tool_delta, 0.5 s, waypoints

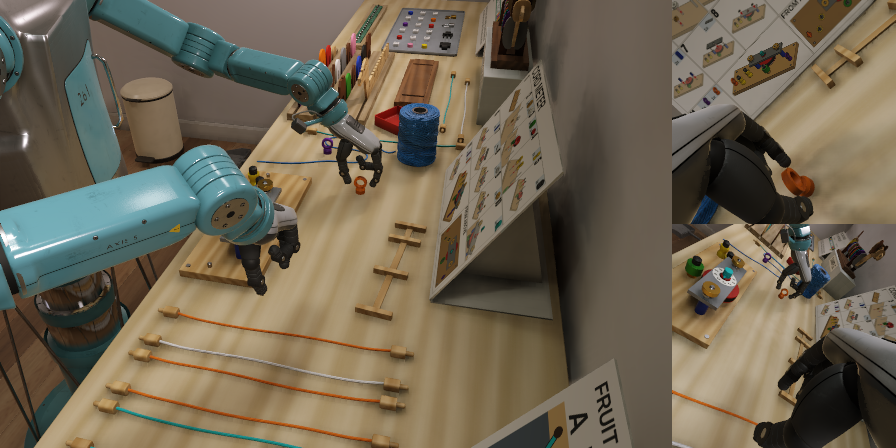R -89 491 562, 0 100 0, 47 0 89, 25, tips 15 19 124, 15 75 125, 7 43 74. L 44 611 990, 0 100 0, -97 0 23, 22, tips 15 -21 124, 15 -73 125, 6 -43 74. Base. Camera 643, -1 59 81, 100 1 0

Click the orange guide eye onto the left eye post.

R500500500500500499499t500500500i500499500m500500500 L500500500500500499489t500493500i499509500m500501500 B500500500
